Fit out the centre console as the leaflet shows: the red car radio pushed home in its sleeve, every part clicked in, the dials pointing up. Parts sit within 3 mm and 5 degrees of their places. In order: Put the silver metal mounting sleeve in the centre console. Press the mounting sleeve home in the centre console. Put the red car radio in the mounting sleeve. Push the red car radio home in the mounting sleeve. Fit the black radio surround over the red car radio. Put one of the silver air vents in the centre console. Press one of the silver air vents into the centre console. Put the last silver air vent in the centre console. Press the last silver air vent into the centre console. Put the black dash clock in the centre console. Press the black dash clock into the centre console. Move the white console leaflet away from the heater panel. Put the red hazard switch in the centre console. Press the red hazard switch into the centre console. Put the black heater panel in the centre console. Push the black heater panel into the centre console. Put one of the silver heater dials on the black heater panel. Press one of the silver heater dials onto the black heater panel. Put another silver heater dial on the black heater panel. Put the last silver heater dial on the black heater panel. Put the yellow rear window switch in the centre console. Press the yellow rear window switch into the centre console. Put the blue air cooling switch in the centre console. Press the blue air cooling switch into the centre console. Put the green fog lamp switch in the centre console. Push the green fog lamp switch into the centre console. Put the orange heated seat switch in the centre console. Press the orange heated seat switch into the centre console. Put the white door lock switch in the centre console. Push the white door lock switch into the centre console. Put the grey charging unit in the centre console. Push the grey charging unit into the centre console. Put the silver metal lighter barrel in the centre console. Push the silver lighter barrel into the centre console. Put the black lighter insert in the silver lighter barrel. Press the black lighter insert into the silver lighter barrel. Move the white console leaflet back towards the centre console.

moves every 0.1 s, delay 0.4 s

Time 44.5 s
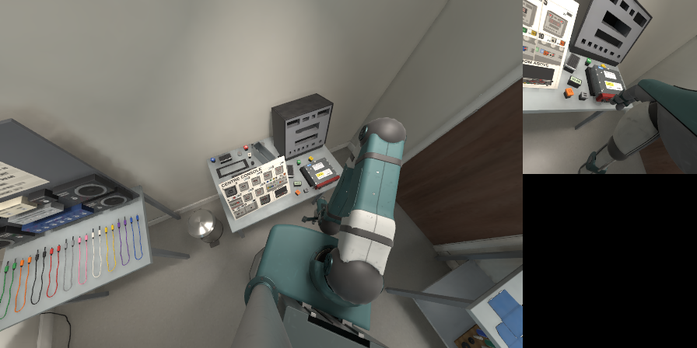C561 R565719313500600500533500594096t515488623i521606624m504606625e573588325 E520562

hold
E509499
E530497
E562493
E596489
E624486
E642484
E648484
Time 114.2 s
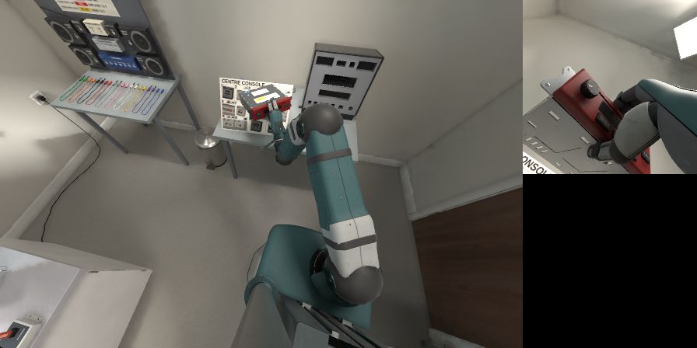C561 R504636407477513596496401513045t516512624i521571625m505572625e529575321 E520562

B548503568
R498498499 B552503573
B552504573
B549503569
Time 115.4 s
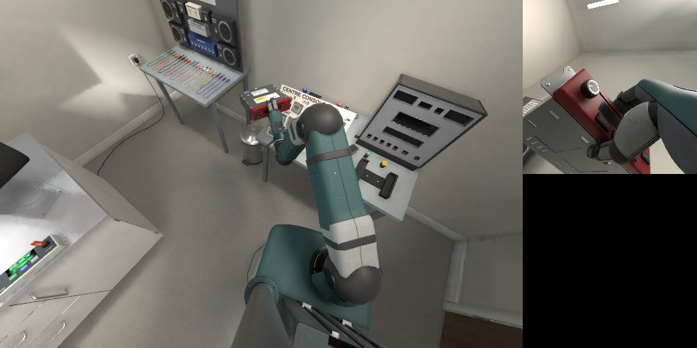C561 R504636407477513596496401513045t516512624i521571625m505572625e529575320 E520562

hold
hold
R500497498503500501500
R501497499
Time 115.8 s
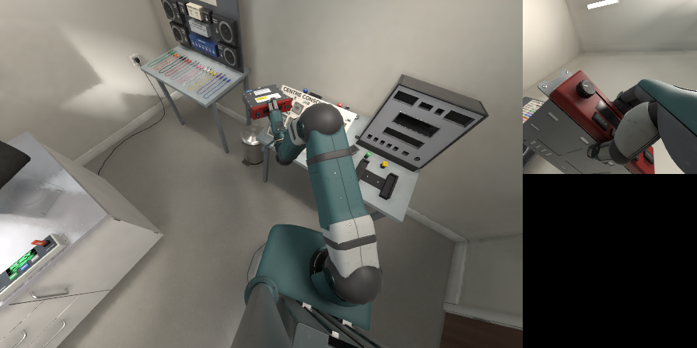C561 R504636407477513596496401513045t516512624i521571625m505572625e529575321 E520562

hold
hold
R500497498 B500500500 E492495
E470483
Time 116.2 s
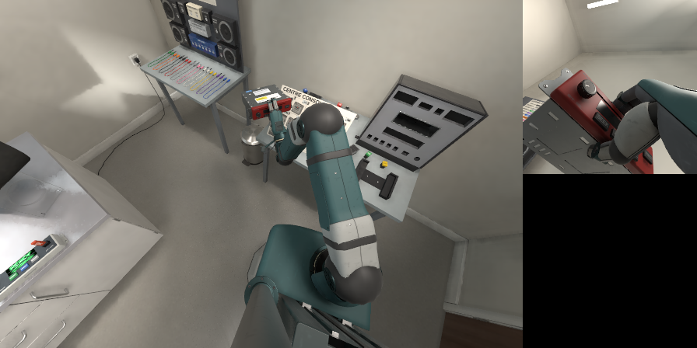C561 R504636407477513596497401513045t516512624i521571625m505572625e529575321 E520562

E437465
E403446
E380433
E371428
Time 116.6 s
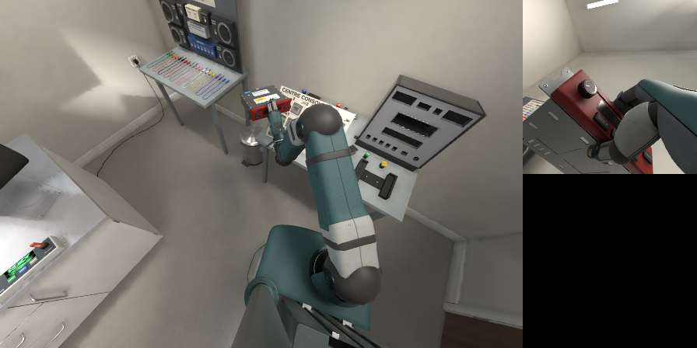C560 R502636407476513596496401513045t516512624i521571625m505572625e528575322 E519561

E379432
E403445
Ri499484496 E438465
hold
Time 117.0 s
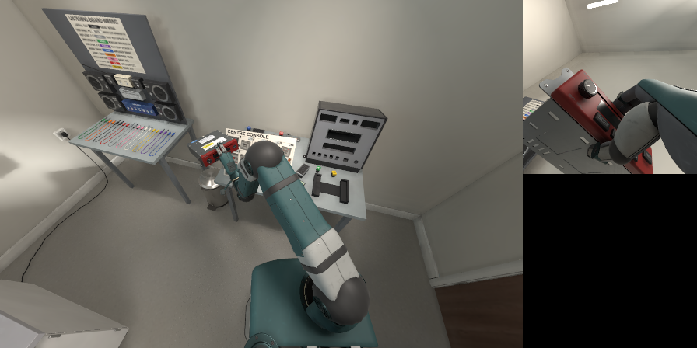C547 R434640393441513579492401510045t516512624i521571625m505572625e491579324 E496548

hold
hold
hold
hold
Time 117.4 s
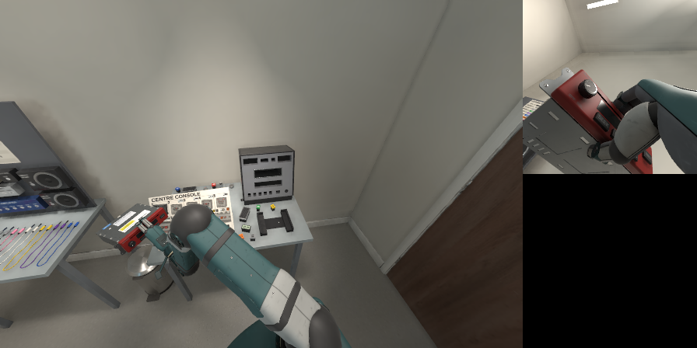C535 R377645355415513551489401506045t516512624i521571625m505572625e455584312 E474536

hold
R506492508501502500500
R511487516500504497500
R519483519499505498500
